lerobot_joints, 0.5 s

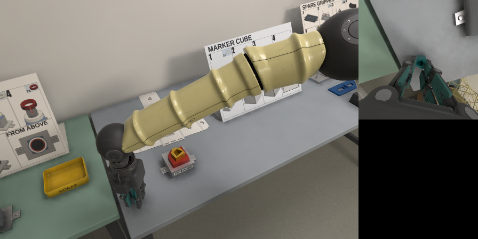R joints 116 -6 61 85 123 64 105, 672 285 39, 0 0 -100, -49 -87 0, 19. Torso joints 555. Camera 270 250 656, 72 -21 -66, -33 -94 -6
{"j1.pos": 116.4, "j2.pos": -6.0, "j3.pos": 60.5, "j4.pos": 85.1, "j5.pos": 122.7, "j6.pos": 63.7, "j7.pos": 105.5, "grip.pos": 17, "t1.pos": 555.2}

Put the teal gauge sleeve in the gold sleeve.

{"j1.pos": 118.6, "j2.pos": -5.2, "j3.pos": 62.5, "j4.pos": 84.9, "j5.pos": 124.4, "j6.pos": 66.4, "j7.pos": 104.8, "grip.pos": 1, "t1.pos": 555.0}
